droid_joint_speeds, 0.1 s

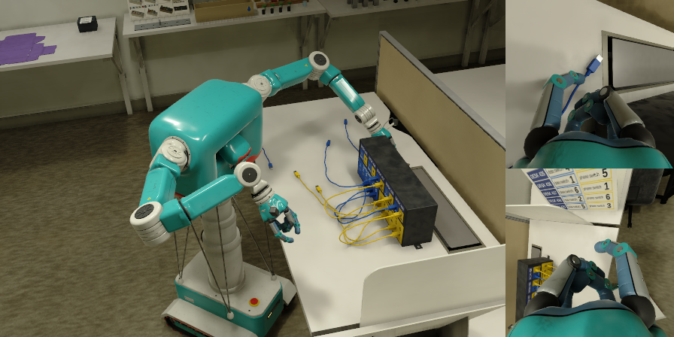R joints 64 78 -37 118 -112 82 53, 531 -336 1023, 64 0 -77, -77 0 -64, 0, tips 0 18 96, 19 0 123, 0 -16 67, -18 0 123. L joints 56 86 -86 88 -113 17 38, 540 553 754, 64 1 -77, 77 1 64, 0, tips 0 -18 96, 18 0 123, 0 16 67, -18 0 123. Torso joints 358. Base. Camera 1042 -1275 2014, -45 68 -58, 85 52 -7

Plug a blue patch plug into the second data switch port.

[0.00, 0.00, 0.00, 0.00, 0.00, 0.00, 0.00, 1.00, 0.000, 0.000, 0.000, 0.000, 0.000, 0.000, 0.000, 0.000, 0.000, 0.000, 0.000, 0.000, 0.00, -0.01, 0.00, -0.01, 0.00, 0.00, 0.00, 1.00, 0.000, 0.000, 0.000, 0.000, 0.000, 0.000, 0.000, 0.000, 0.000, 0.000, 0.000, 0.000, 0.000, 0.000, 0.000, 0.00]
